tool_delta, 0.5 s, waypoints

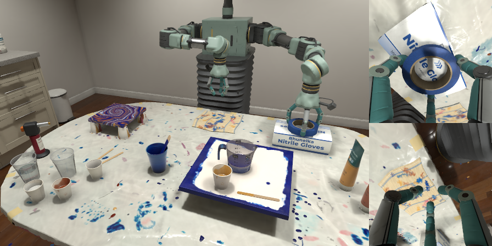R 161 466 1216, 0 100 0, 99 0 13, 36, tips 0 -26 147, 22 13 147, -22 13 147. L 465 500 888, 0 100 0, -38 0 -93, 102, tips 0 61 147, 51 -29 147, -51 -28 147. Camera 1336, -2 47 88, 100 4 0

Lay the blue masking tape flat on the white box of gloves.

R500500500500500500501t500500500i500500500m500501500 L500500501500500500514t500510499i508495500m492495500
